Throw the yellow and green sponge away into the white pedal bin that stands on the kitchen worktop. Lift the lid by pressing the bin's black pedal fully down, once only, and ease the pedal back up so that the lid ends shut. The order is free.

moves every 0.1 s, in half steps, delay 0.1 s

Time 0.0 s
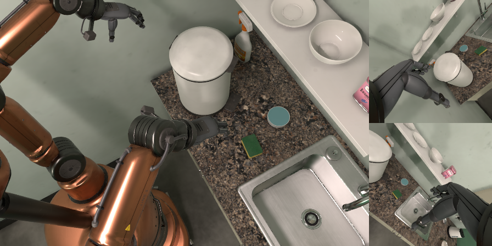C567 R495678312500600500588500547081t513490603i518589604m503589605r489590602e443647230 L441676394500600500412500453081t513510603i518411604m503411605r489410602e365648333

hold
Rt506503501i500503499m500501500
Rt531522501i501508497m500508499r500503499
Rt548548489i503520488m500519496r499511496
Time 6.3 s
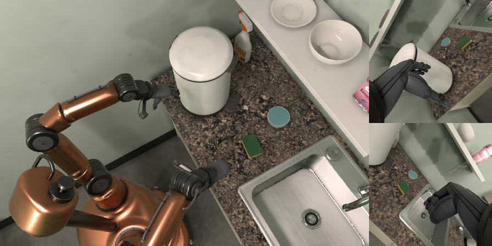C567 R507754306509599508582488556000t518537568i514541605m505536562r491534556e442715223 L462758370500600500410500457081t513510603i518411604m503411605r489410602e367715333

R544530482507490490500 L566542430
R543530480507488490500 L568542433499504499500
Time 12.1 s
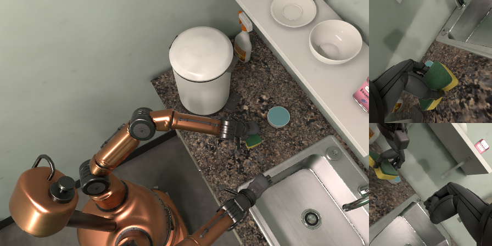C567 R544790312536587533566451557000t518537568i514541605m505536562r491534556e463722237 L539801357505600505408507461047t513492605i517432606m503432605r489435602e437745350

R472526597500488500500 L472404531510488490500t499496500i500501500
R472526595501490499500 L470402529511488492500
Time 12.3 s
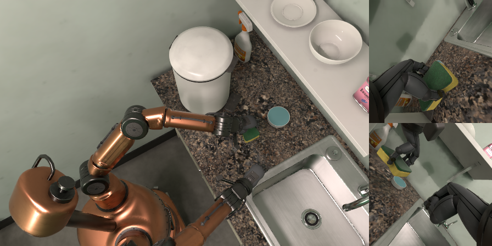C567 R541793323535587535563451560000t518537568i514541605m505536562r491534556e465724244 L536790360509599509410512457048t513493604i517432605m503432605r489435602e432740349

R471528593503490500500 L467400529511486492500
R471528593501490501500 L466400528510486490500t500495500
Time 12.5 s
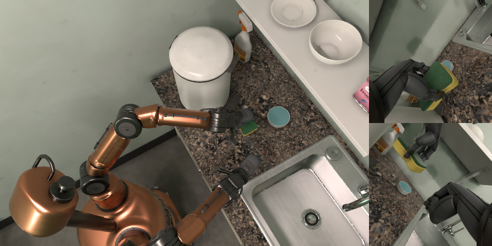C567 R538796333533587537561450562000t518537568i514541605m505536562r491534556e467726251 L532779364511598514413517453049t513494605i517431606m503432605r489435602e427735348

R471528596501488501500 L467400529510488490500e463472497
R470528597501488501500 L467400532510488490500t500494500
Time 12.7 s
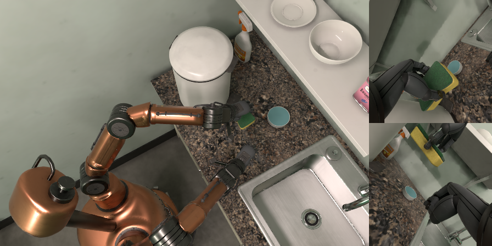C567 R535799344531587539558450564000t518537568i514541605m505536562r491534556e468729258 L529768367515597518416522450050t513494605i517431606m503432605r489435602e423732348

R472528595501490501500 L467402532510486490500t499493500
R474526593500490500500 L467406529511488492500i500503500
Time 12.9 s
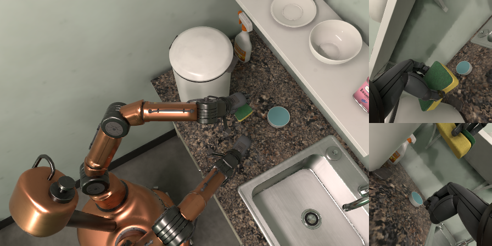C567 R532802354529587540556451566000t518537568i514541605m505536562r491534556e469733266 L525758371517596522420527447050t513494605i517431606m503432605r489435602e420729347

R475528595500488500500 L467406527511488492500
R478528597503488500500 L470418524510488490500
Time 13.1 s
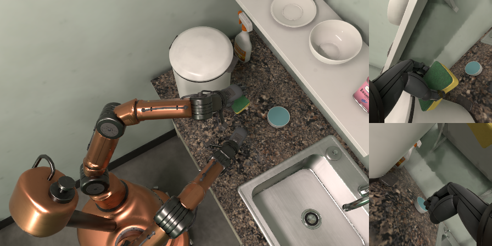C567 R529805365527587541553451569000t518537568i514541605m505536562r491534556e469737273 L522747374519594527423532444049t513493605i517432606m503432605r489435602e417727345

R481530597503490500500 L476432518509490492500i500502500
R484534597503490500500 L483454511504494496500t499494500
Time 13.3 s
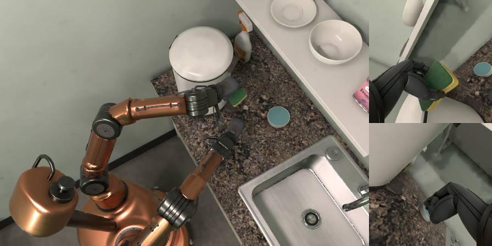C567 R527809376525587543550451571000t518537568i514541605m505536562r491534556e470743280 L519740376521593531427536442049t513493605i517432606m503432605r489435602e416725344

R487538595506492497500 L491480506t499495500
R492540586507494496500 L499496501
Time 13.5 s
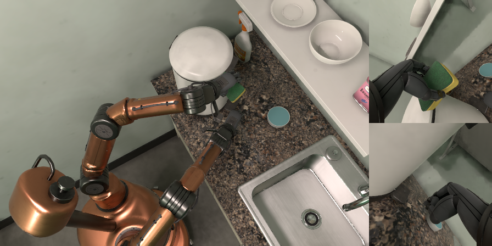C567 R525813386524586545548449572000t518537568i514541605m505536562r491534556e470751287 L518737377522592532427537442049t513494605i517431606m503432605r489435602e415725344

R494536579507496496500
R498530564507496496500 Lt500493500
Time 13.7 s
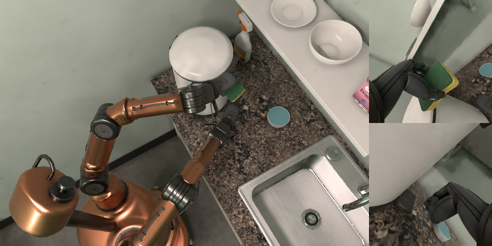C567 R525817396525585547546447571000t518537568i514541605m505536562r491534556e470760293 L518737377522592532427537442049t513494605i517432606m503432605r489435602e415725344

R498522549 Lt500492500i500503500
R501514530503498497500
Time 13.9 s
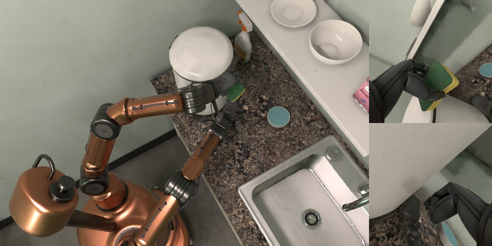C567 R525820401525584549545445571000t518537568i514541605m505536562r491534556e470767297 L518737377522592532427537442049t513493605i517432606m503432605r489435602e415725344

R498506513
R501500501
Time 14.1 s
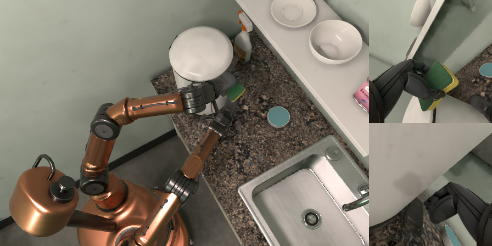C567 R525821403525583550544445571000t518537568i514541605m505536562r491534556e470770298 L518737377522592532427537442048t513493605i517432606m503432605r489435602e415725344

hold
Lt499494500
R499504499 Li500502500
